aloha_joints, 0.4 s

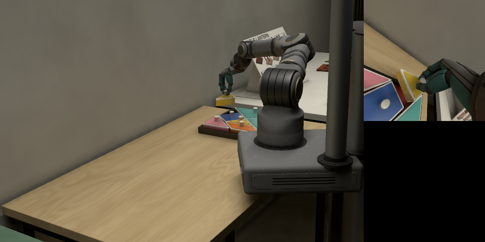R joints -63 -75 -112 64 -61 38 -11, 189 -608 927, 2 -7 -100, 63 -77 7, 7, tips 13 30 105, 18 50 105, 4 48 105. Torso joints 578. Base. Camera 258 1471 1497, 5 -95 -31, -100 -4 -4
[-1.108, -1.306, -1.946, 1.110, -1.059, 0.658, -0.200, 0.08, 0.013, 0.030, 0.105, 0.018, 0.050, 0.105, 0.004, 0.048, 0.105, 0.578, 0.000, 0.000, 0.000]

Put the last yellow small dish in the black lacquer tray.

[-1.164, -1.360, -2.010, 0.968, -0.949, 0.643, -0.340, 0.00, 0.014, 0.040, 0.101, 0.017, 0.043, 0.103, 0.004, 0.044, 0.103, 0.579, 0.000, 0.000, 0.000]
